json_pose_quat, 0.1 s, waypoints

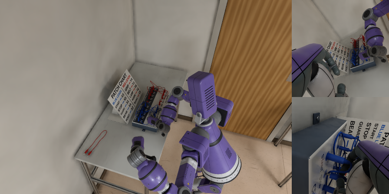R 509 -76 86, 41 -81 -42, 89 45 0, 1, tips 17 34 106, 19 56 108, 7 45 63, -10 43 56. L 288 381 415, 16 -22 -96, -59 76 -27, 10, tips 18 -29 106, 18 -65 107, 6 -43 75, -10 -40 66. Base. Camera -127 892 1466, 42 -57 -70, -81 -59 -1
{"right": {"position": [0.509, -0.076, 0.086], "rotation": [0.460, 0.440, 0.718, -0.281], "gripper": 0.001, "thumb": [0.017, 0.034, 0.106], "index": [0.019, 0.056, 0.108], "middle": [0.007, 0.045, 0.063], "ring": [-0.010, 0.043, 0.056]}, "left": {"position": [0.288, 0.381, 0.415], "rotation": [0.043, -0.318, 0.938, -0.130], "gripper": 0.010, "thumb": [0.018, -0.029, 0.106], "index": [0.018, -0.065, 0.107], "middle": [0.006, -0.043, 0.075], "ring": [-0.010, -0.040, 0.066]}, "base": [0.000, 0.000, 0.000]}

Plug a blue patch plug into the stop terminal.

{"right": {"position": [0.509, -0.076, 0.082], "thumb": [0.019, 0.048, 0.099], "index": [0.021, 0.043, 0.099], "middle": [0.007, 0.045, 0.064], "ring": [-0.010, 0.042, 0.057]}, "left": {"position": [0.288, 0.381, 0.416], "rotation": [0.042, -0.317, 0.939, -0.128], "thumb": [0.017, -0.029, 0.106], "index": [0.017, -0.065, 0.107], "middle": [0.006, -0.044, 0.074], "ring": [-0.010, -0.041, 0.065]}, "base": [0.000, 0.001, 0.000]}
